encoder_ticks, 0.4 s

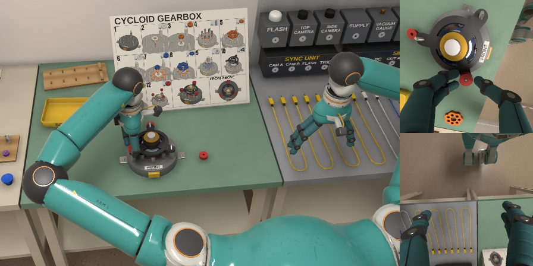R joints 139 66 -47 117 131 -115 7, 346 -136 206, 0 0 -100, 0 100 0, 126, tips 0 -75 146, 12 74 147, -12 74 147. L joints 128 94 -72 107 -72 101 -126, 489 327 90, 4 1 -100, -99 -17 -4, 27, tips 0 23 146, 12 -21 146, -12 -21 147. Torso joints 281. Base. Camera -418 302 1081, 68 -12 -72, -13 -99 4
3626,2804,1510,3380,3537,738,2122,126,0,-75,146,12,74,147,-12,74,147,3507,3122,1224,3267,1223,3192,610,27,0,23,146,12,-21,146,-12,-21,147,281,0,0,2048

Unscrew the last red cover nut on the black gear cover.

3625,2804,1510,3380,3537,738,2122,126,0,-75,146,12,74,147,-12,74,147,3466,3126,1267,3260,1230,3193,190,27,0,22,146,12,-21,146,-12,-21,147,281,0,0,2048
